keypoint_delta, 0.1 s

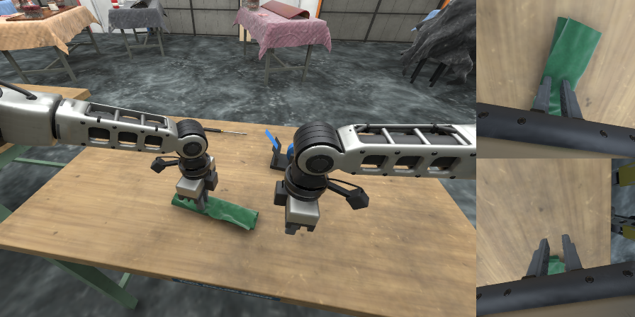R 112 394 223, 0 100 0, -17 0 -99, 21. L -95 447 315, 0 100 0, 28 0 96, 16. Base. Camera 1325, 0 68 73, 100 0 0

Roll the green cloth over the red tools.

R500500500 L501501505500500500500500500 B500500500
